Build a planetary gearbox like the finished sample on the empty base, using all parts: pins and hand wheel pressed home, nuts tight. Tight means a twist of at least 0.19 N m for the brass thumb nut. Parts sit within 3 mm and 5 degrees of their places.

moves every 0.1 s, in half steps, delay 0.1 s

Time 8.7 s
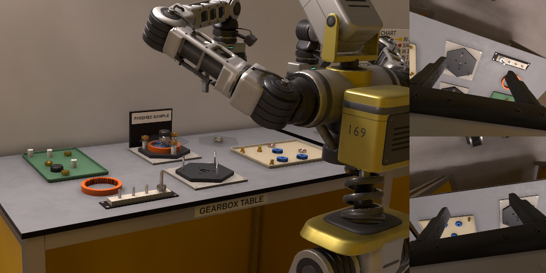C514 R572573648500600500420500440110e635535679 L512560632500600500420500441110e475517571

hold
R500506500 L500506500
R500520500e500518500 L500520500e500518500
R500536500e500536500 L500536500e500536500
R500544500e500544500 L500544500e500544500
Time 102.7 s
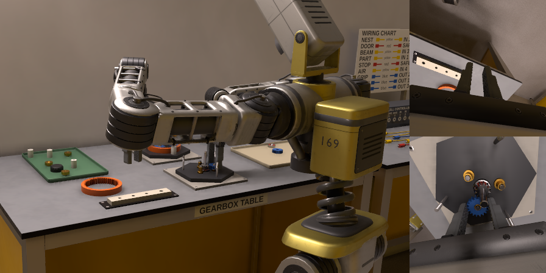C514 R511628671501600499451501587038e577568699 L458596575500600500428500430020e465555504

hold
R500500500500500500510
hold
hold
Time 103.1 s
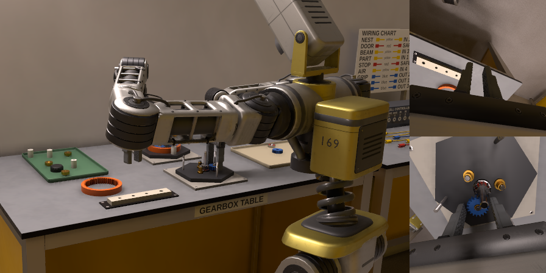C514 R511628671501600499451501587048e577568699 L458596575500600500428500430020e465555504

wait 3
R500492500
R500482500
R500470500
R502462501e501472503
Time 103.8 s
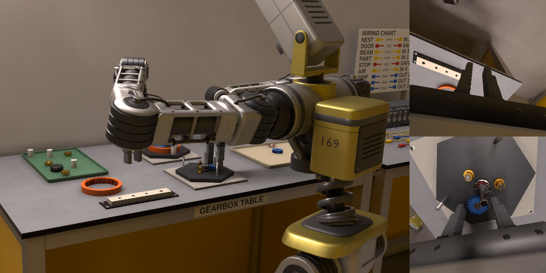C514 R511626671501600500451501587048e577567699 L458596575500600500428500430020e465555504

R511446511500506500500e512464507
R520434525500512500500e526468510
R539444549500516500500
R559466570500518500500
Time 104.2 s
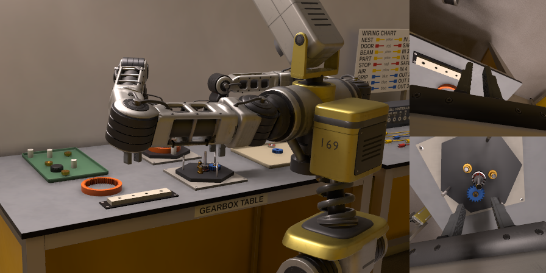C514 R514613675500600500456500590048e584560701 L458596575500600500428500430020e465555504

R569490582498520499500
R570502585500520500500
R571512583501518498500
R569518582501518498500
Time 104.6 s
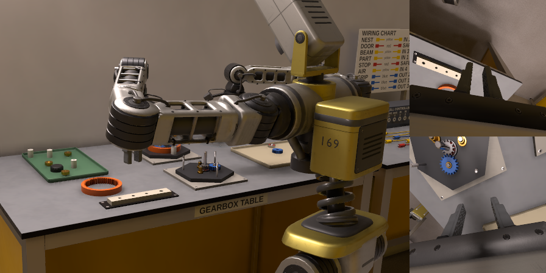C514 R529611692500600499470501595048e602560703 L458596575500600500428500430020e465555504

R568520584500518500500
R568520584500520500500
R571518583500520500500
R571518583501518498500
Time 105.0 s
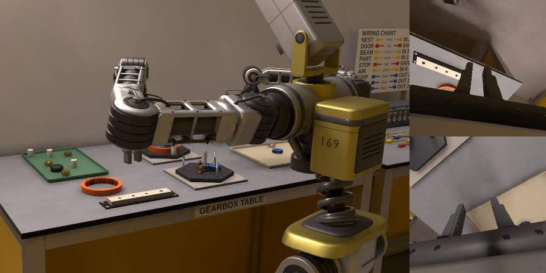C514 R543616711500600499484501599048e617562702 L458596575500600500428500430020e465555504

R569520582503518499500
R569522582502518501500e538500489
R569524582500518500500e529496492
R566524579500518500500
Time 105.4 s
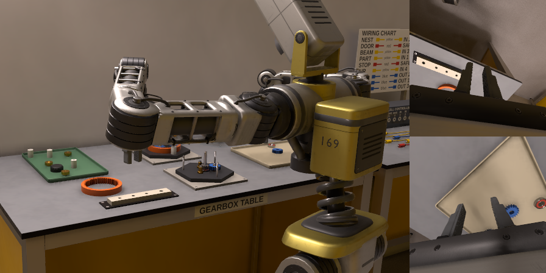C514 R558620729500600499497501600048e625562699 L458596575500600500428500430020e465555504

R557530569503516499500
R546534554503514499500
R529532535500510500500
R516528519500508500500
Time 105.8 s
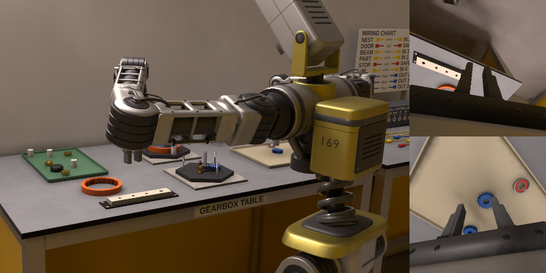C514 R570627742500600499509501600048e626564699 L458596575500600500428500430020e465555504

R505516508
hold
hold
R498506499
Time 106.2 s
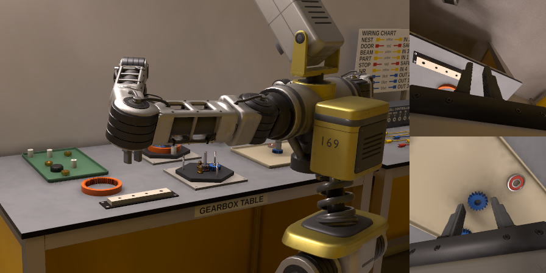C514 R571630744500600499511501599048e626564699 L458596575500600500428500430020e465555504

R498514499502500501500
R498518499
R500518500
R500512500
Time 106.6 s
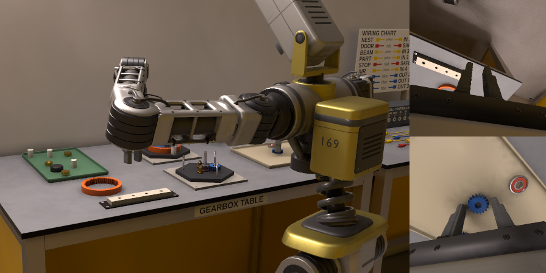C514 R571633744500600500511500599048e626565699 L458596575500600500428500430020e465555504

hold
hold
R500500500500498500460
R500500500500498500460
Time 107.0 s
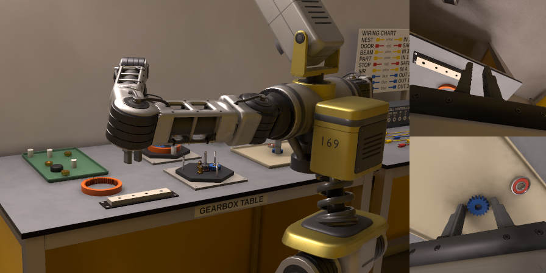C514 R571633744500600500511500599038e626566699 L458596575500600500428500430020e465555504

R500500500500500500462
hold
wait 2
R500484500
R497468497
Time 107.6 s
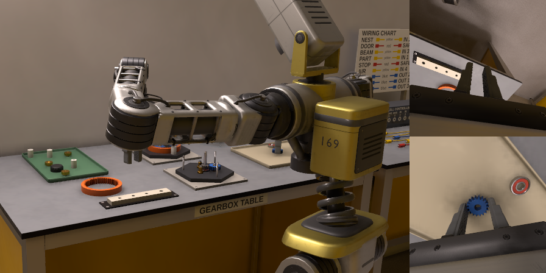C514 R571632744500600500511500599038e626565699 L458596575500600500428500430020e465555504

R482454485500504500500
R464448467500508500500
R444452451498510499500
R431460439498512499500
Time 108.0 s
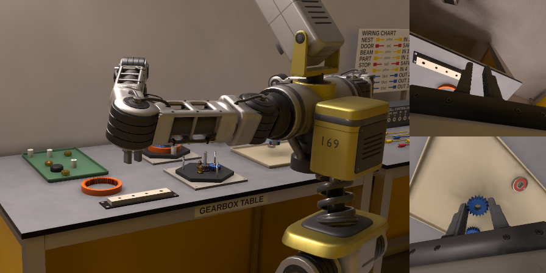C514 R564622737500600500515500599038e625563699 L458596575500600500428500430020e465555504

R425468433500512500500
R422470429500512500500
R422474429498512499500e452486514
R422476429498512499500
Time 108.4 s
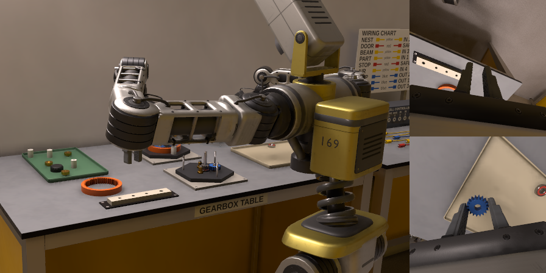C514 R547616722500600500524500597038e616561702 L458596575500600500428500430020e465555504

R421476431500512500500
R422476429500512500500
R422476429500512500500
R422476429499512502500
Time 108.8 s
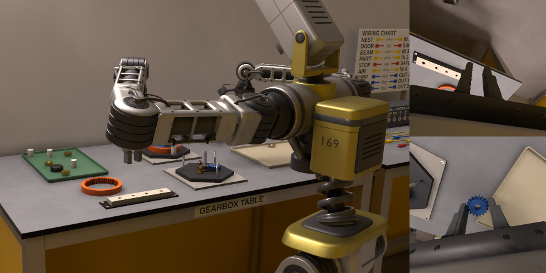C514 R531610707501600500533499594038e602559703 L458596575500600500428500430020e465555504

R423476432499512502500
R423478432500512500500
R422484429500512500500
R422496429500512500500
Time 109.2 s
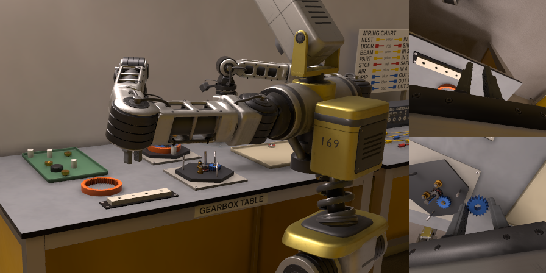C514 R514606692501600500542499591038e585558701 L458596575500600500428500430020e465555504

R427518433499512502500e423496477
R435540441499510502500e432510476 Le500500500
R453554461500510500500
R473562477500508500500
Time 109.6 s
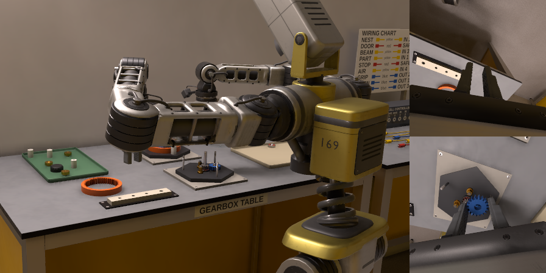C514 R500613679501600500549500587038e570560696 L458596575500600500428500430020e465555504

R489556489499506502500
R497536497499504502500
R502520501
R500510500
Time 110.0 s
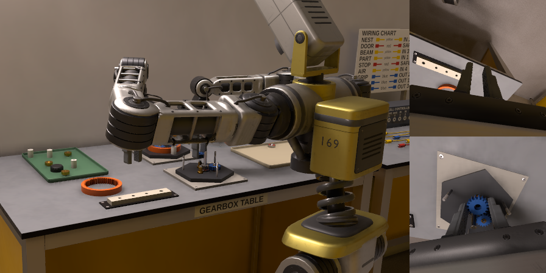C514 R499622678500600500552500586038e569564696 L458596575500600500428500430020e465555504

R500504500
hold
hold
R503508499502504501500
R505514498502506501500
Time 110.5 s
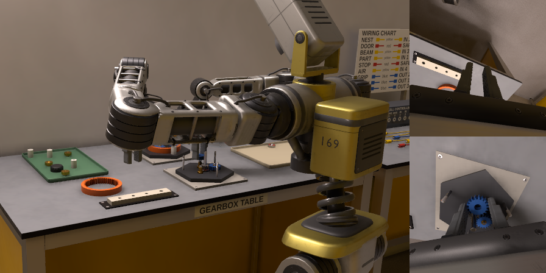C514 R499623678500600500553500585038e569564696 L458596575500600500428500430020e465555504

R503514497500504500500
R501510498
R500508500500494500500
R500508500500490500500
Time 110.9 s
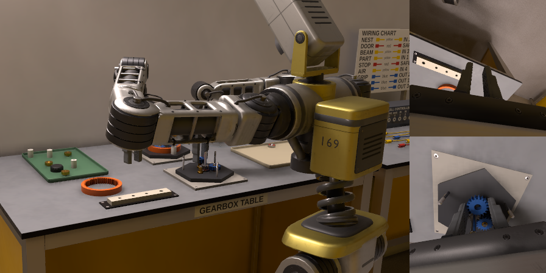C514 R500625677500600500553500585038e569565696 L458596575500600500428500430020e465555504

R500510500500498500500
R500510500500508500500
hold
hold
